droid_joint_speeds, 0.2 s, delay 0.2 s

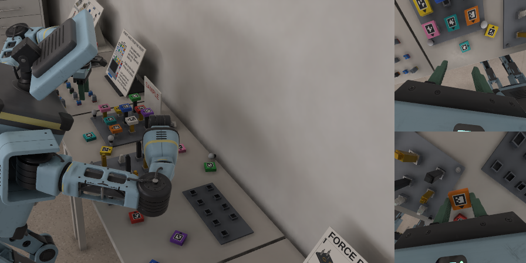R joints 107 40 -79 109 83 -97 22, 481 -174 97, 1 0 -100, 71 -70 1, 43. L joints 144 71 -100 132 -73 96 31, 361 304 208, 0 0 -100, -50 -86 0, 58. Torso joints 404. Base. Camera -59 -1319 1114, 43 72 -55, 88 -48 6

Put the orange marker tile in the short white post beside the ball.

[0.12, 0.08, -0.04, 0.51, 0.14, 0.01, 1.18, 0.66, 0.03, 0.00, 0.02, 0.00, 0.03, 0.03, 0.01, 0.47, -0.010, 0.000, 0.000, 0.00]
